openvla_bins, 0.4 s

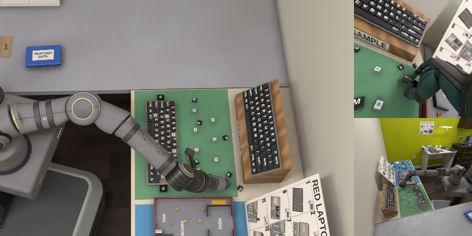R 120 199 1485, 4 16 99, 97 21 -7, 6, tips 15 25 91, 15 50 92, 5 38 53. Base. Camera 1443, 4 -43 -90

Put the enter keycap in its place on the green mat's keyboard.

115 118 112 136 126 123 9 128 127 128 127 129 128 128 128 130 128 128 128
